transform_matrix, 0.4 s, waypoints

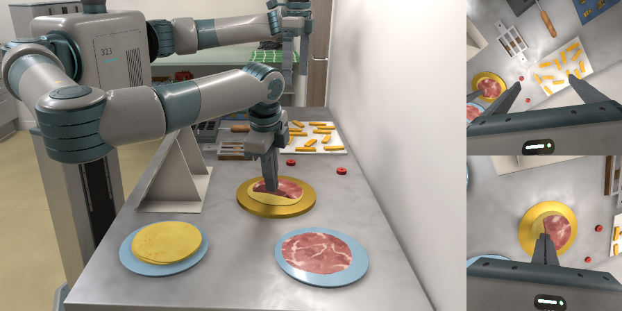R 617 -90 50, 0 26 -97, 0 97 26, 2. L 543 261 221, 0 0 -100, 0 100 0, 128. Camera 913 -831 478, -43 81 -41, 89 46 -2
right matrix: -1.000 0.002 -0.003 0.617 0.001 0.967 0.257 -0.090 0.003 0.257 -0.967 0.050; gripper: 0.002
left matrix: -1.000 -0.001 -0.002 0.543 -0.001 1.000 -0.001 0.261 0.002 -0.001 -1.000 0.221; gripper: 0.128

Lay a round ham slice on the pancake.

right matrix: -1.000 0.000 0.004 0.616 0.001 0.962 0.274 -0.100 -0.004 0.274 -0.962 0.044; gripper: 0.004
left matrix: -1.000 -0.001 -0.001 0.543 -0.001 1.000 0.000 0.261 0.001 0.000 -1.000 0.221
